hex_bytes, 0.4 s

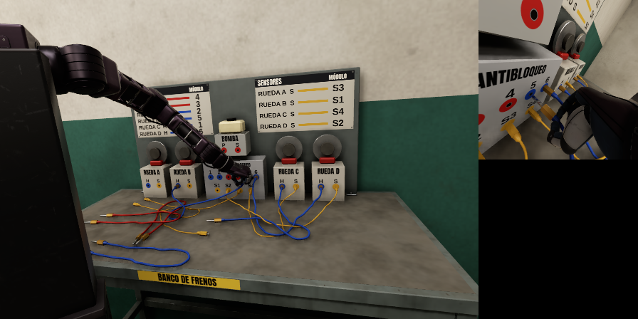R -3 336 1009, 10 95 31, 99 -11 3, 1, tips 15 28 91, 16 46 92, 5 38 52, -8 36 47, -18 35 43. Base. Camera 423, -2 22 97, 100 7 0

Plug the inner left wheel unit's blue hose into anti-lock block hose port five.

82B80D802800800800FFF800800800800800800800800800800800800800800800800800800
